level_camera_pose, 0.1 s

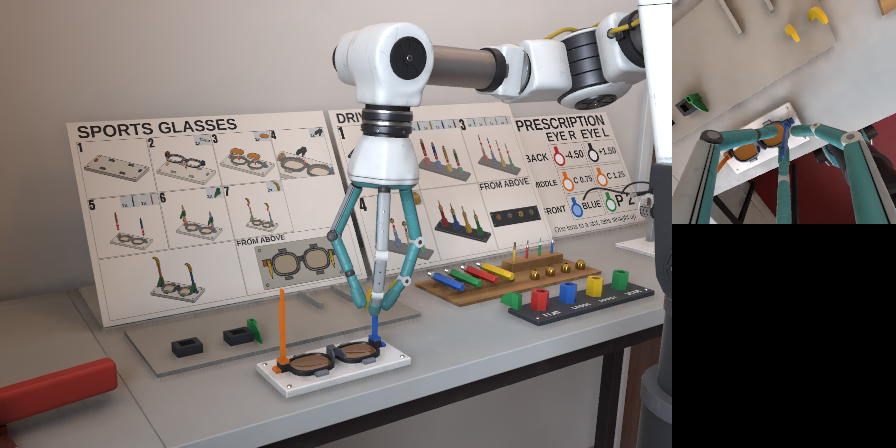R 47 300 805, -6 100 -5, 87 3 -49, 20, tips 0 -16 199, 14 8 200, -14 8 199. Camera 369, 0 24 97, 100 0 0
R512575451494600495587503451020t500500500i500500500m500500500

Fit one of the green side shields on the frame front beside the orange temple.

R512574451494600495587502451020t500499500m501500500
